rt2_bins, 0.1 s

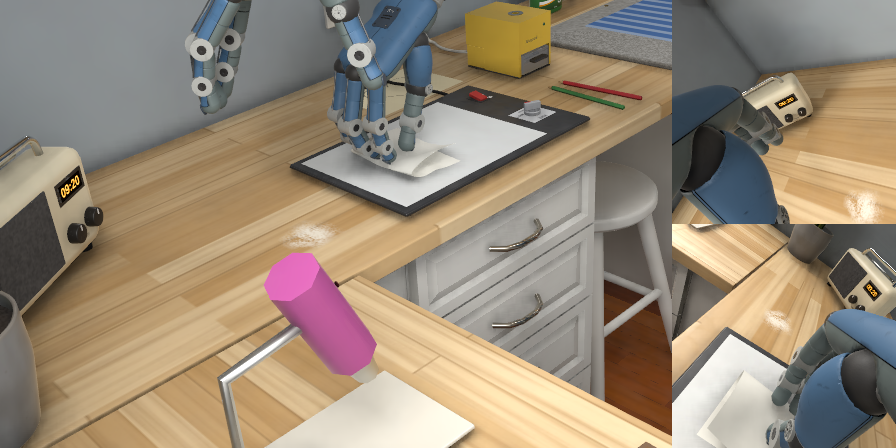R 698 -267 804, 2 2 -100, 70 71 3, 23, tips 26 50 198, 37 99 200, 7 99 200, -22 100 194. L 793 -1 1011, 0 0 -100, -100 0 0, 154, tips 27 17 196, 37 -167 198, 7 -168 200, -22 -169 194. Camera 618 1021 1368, 13 -87 -47, -99 -8 -11

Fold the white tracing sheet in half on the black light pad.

0 128 128 128 128 128 128 217 128 128 128 128 128 128 128 128 128 128 128 128 128 128 128 128 128 128 0 128 128 128 128 128 128 128 128 128 128 128 128
